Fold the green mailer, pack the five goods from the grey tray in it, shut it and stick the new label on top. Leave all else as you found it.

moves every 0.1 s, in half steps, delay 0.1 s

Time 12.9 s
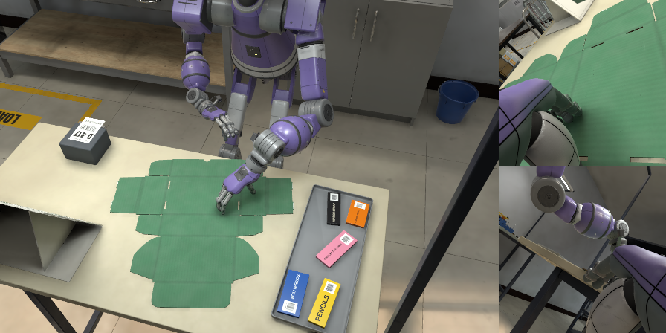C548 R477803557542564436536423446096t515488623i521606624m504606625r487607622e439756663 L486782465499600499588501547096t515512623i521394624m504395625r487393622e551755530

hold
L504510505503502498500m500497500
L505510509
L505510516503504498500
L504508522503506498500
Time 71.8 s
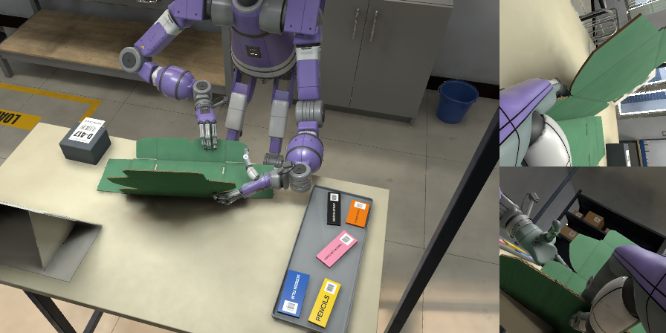C548 R465775516509569429510428431000t516540624i521553626m503551624r488549621e392747602 L479761476420486559559458570096t515536606i521370606m504369608r488369604e548761538

L503508523473508501500i499501501
Rt502530485i498477489 L503508523473508501500
L504510525474506500500m499502501
L504512525477506500500
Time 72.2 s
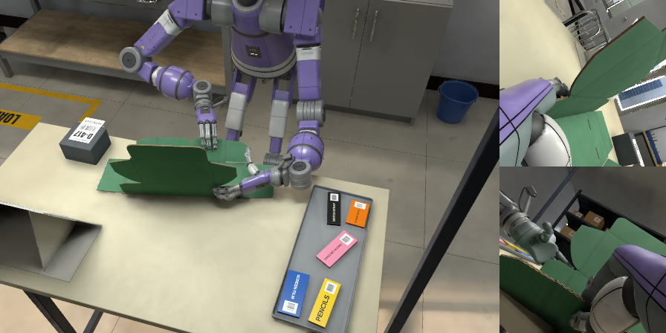C548 R465775516509569429510428431000t516540624i521553626m503551624r488549621e392747602 L480763481423498564562473574096t515536606i521370607m504369607r487369604e549763540

L504510525480506500500m499502502
L501506524484504499500
L500504520
L499502511499502498500m499503502
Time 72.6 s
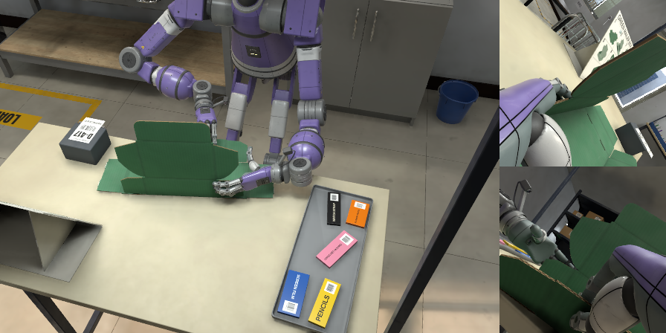C548 R465775516509569429510428431000t516540624i521553626m503551624r488549621e392747602 L481765486425509566564485575096t515536606i521370607m504369608r487368603e551765545

Lr500502501
Lr500503502
hold
L498500507499502498500
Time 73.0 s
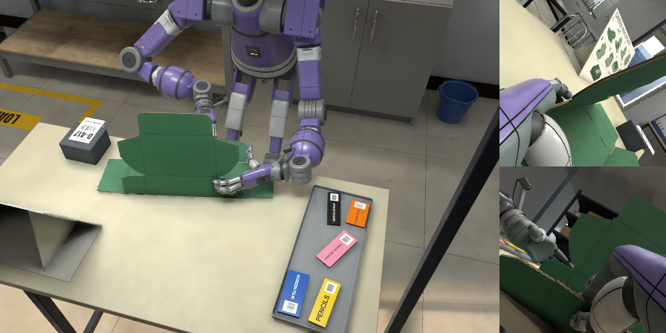C548 R465775516509569429510428431000t516540624i521553626m503551624r488549621e392747602 L481766487425509566564485575096t515536606i521371607m504369608r487368603e551766545

L499502516495502496500r500503502
L499504521492504493500
L498506524492504493500r500504503
L498508524494504495500
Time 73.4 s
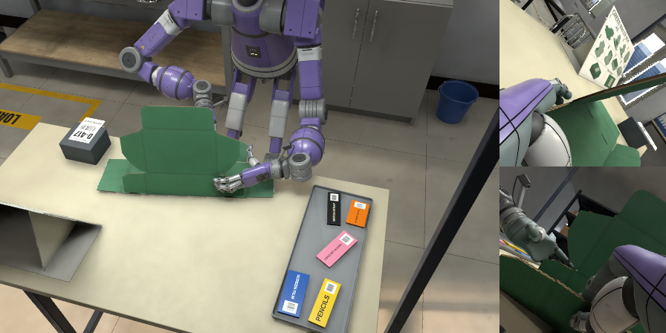C548 R465775516509569429510428431000t516540624i521553626m503551624r488549621e392747602 L481766489426514566564487575096t515536606i521371607m504370608r488367603e552766546

L498510524494504495500r500506504
L498512524494504495500m500502501
Rt501530485 L497512522494504495500r499507505
L498510517r499508506
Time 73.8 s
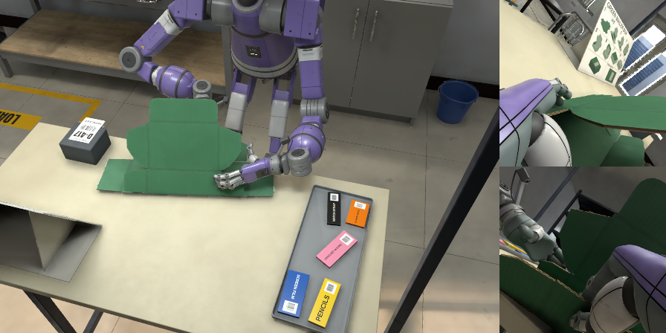C548 R465775516509569429510428431000t516540624i521553626m503551624r488549621e392747602 L481768493427521565565490575096t515536606i521371607m503371609r489366602e554768550

L497506510500502497500m501499500r499509506
Lm501498499r498509506
Lr498510507
Lm500499499r498510507
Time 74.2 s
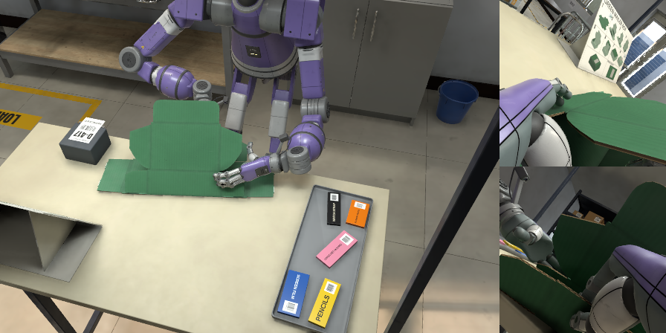C548 R465775516509569429510428431000t516540624i521553626m503551624r488549621e392747602 L481769495428524565565491575096t515536606i521371607m504370609r488367602e554768551

L499504506502506499500r499511507
L499510508499510496500r499511507
L497510510499510496500
Lr499512508
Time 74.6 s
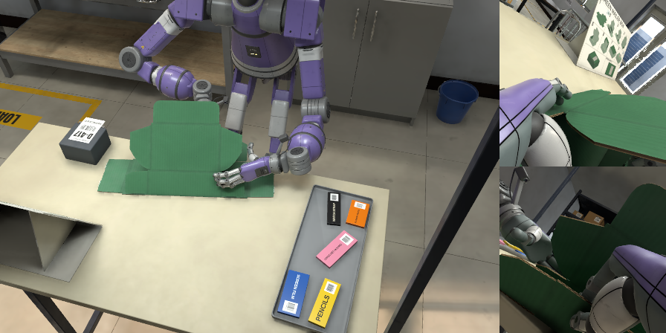C548 R465775516509569429510428431000t515540624i521553626m503551624r488549621e392747602 L481770495430526566567492574096t515536606i521371607m504370608r487367602e555768550

Lr500513508
hold
Rt500527488i498479490r500498499 Lr500514509
Rt500513495i499490496m501497498r500499499 Lr500514509
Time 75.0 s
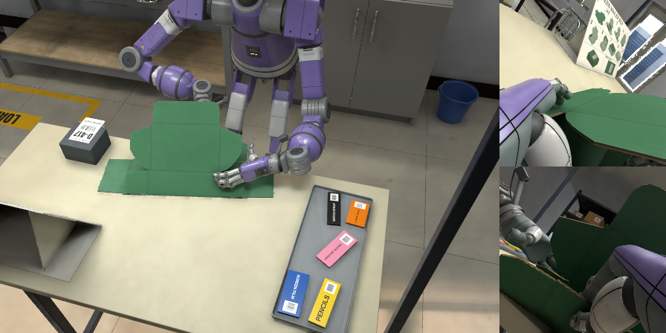C548 R465775516509569429510428431000t515540624i521553626m503551624r488549621e392747602 L481770495431527567567492573096t515536606i521371607m504370608r487367602e555768550

Rt500500499i499500500m500501500r500501500 Lr500515509
Rt500499500i499501500 Lr500515509
Rt500499500i500502500m499502500r500502500
Rt500499500i500502500m500502500r500502500 L498504504
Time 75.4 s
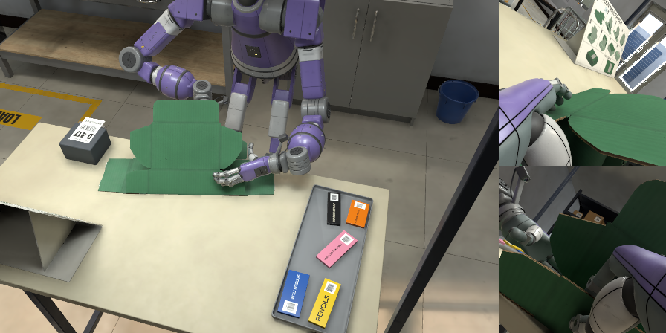C548 R465775516509570429510428431001t515538624i520554626m503552624r488550621e392747602 L481770496431527567568492573096t515536606i521371607m504370608r489375608e555768550

Rt500497500i500504500m500504500r500504500 Lr497505503
Rt500492500i500512500m500508501r500511500 Lr497503502
Rt500491500i501508499m500507501r500509500 Lr496502501
Ri501504499m501505501r500507501 Lr496500501
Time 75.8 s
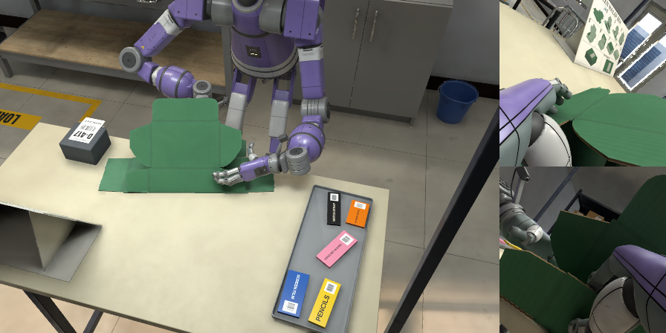C548 R465776516509570429510428431016t515531624i521564626m503560625r488560621e392747602 L481770496431526568568492572096t515536606i521371607m504370608r489378610e555768550

Rt500499500 Lr496499500
Rt500497501i500505500m501507501r500507500 Lr495497499
R500500503t500501500i500501500m500503500r500503500 Lr495497499
R500492513t500495500i500506500m500507500r500507500 Lr495496498
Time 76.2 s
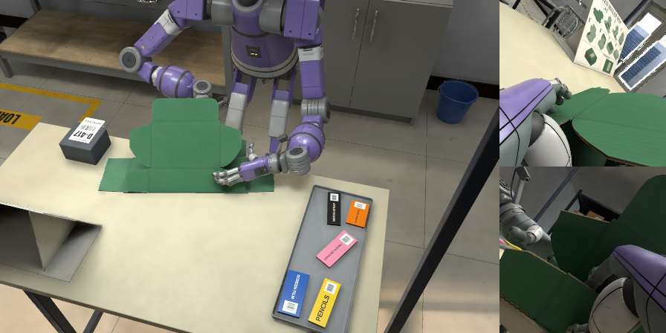C548 R465775516509570429510428431023t515527625i521566625m504565625r488565622e392747602 L481770496432526568569492572096t515536606i521371607m504370608r488375608e555768550

R501482527t500499500i500502500m500502500r500502500 Lr496496497
R503476536t500495500i500505500m500506500r500506500 Lr497496497
R499476538499498498500t500499500i500502500m500502500r500502500 Lr497497498
R482484542493490498500t500494500i500505500m500506500r500506500e468460537
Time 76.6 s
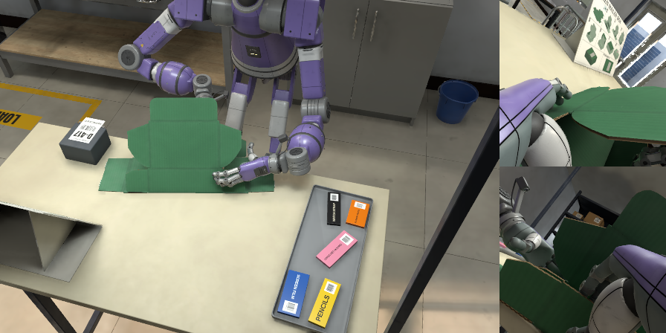C548 R466772522509569429510428431031t515524624i521570626m504570625r488570622e391746605 L481770496432526568569492572096t515536606i521371607m504370608r487369604e555768550

R460500549490476497500t500499500i500502500m500502500r500502500 Lr498500500
R447520559493468498500t500494500i500505500m500505500r500505500
R446536570497466500500t500499500i500501500m500501500r500501500 Lr498502501
R446546577501466502500t500494500i500505500m500505500r500505500 Lr500502501
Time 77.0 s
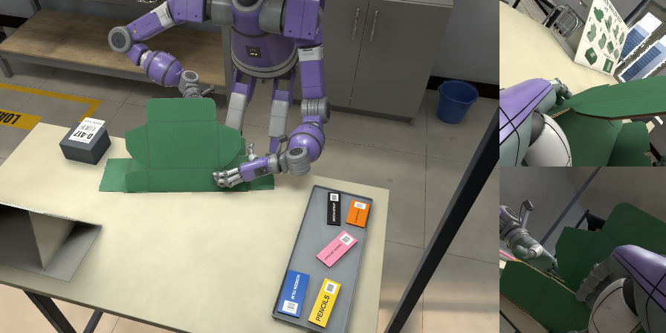C548 R458772533522565428520424438040t515520624i521575626m504575625r488575622e382733615 L481770496432526568569491572096t515536606i521371607m504370608r485367603e555768550

R448550580503468500500t500499500i499500500m500501500r500501500 Lr502501501
R446550580503468500500t500494500i500505500m500505500r500505500 Li501500500
R446548577500466500500t500499500i500501500m500501500r499500500 Lr502500500
R457538561502472499500t500494500i500506500m500505500r500505500
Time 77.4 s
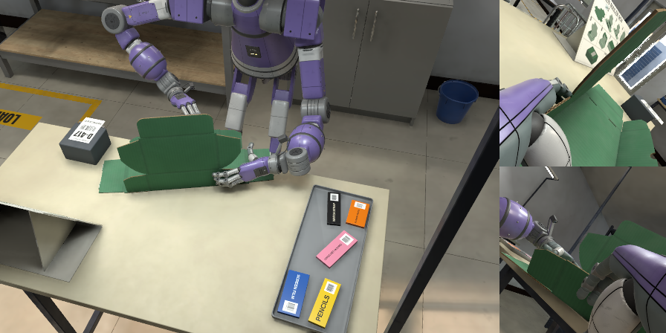C548 R448782550537566435534425443047t515516624i521578626m504579625r488579622e378719625 L481770496432526568569491572096t515536606i521370607m504369608r487369604e555768550

R472526539502482499500t500490500i500510500m500509500r500510500
R484516522500488500500t500485500i500515500m500514500r500515500
R488514520500490500500t500483500i500516500m500517500r500517500
R488512520502490499500t500483499i500516499m500517500r500514500
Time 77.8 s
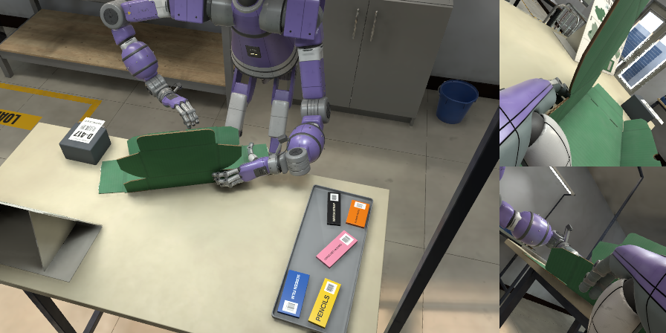C548 R442787558546566441541425448072t515503625i521591626m504590626r487591622e377715627 L481771496432526568569490572096t515536606i521370607m504369608r488369604e555768550

R488514520502492499500t500487498i500511498m500513499r500512499e496494488
R489514519500492500500i500506499m500507500r500508499e493492475
R488510514500492500500m500503500e492490471
R490506510e495492484
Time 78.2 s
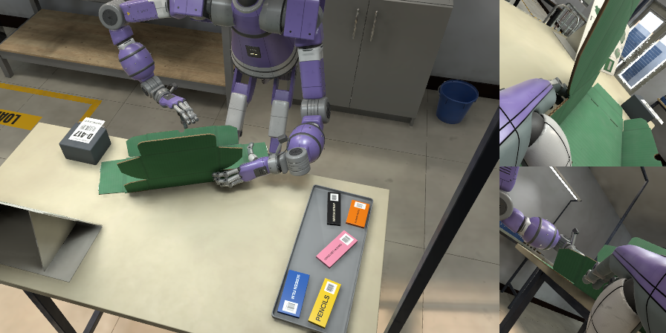C548 R440790562550566444544425451096t514488623i521605625m504606625r487607621e376713623 L481770496432526568569490572096t515536606i521370607m504369608r488369604e555768550

R496504505501498502500
hold
hold
hold
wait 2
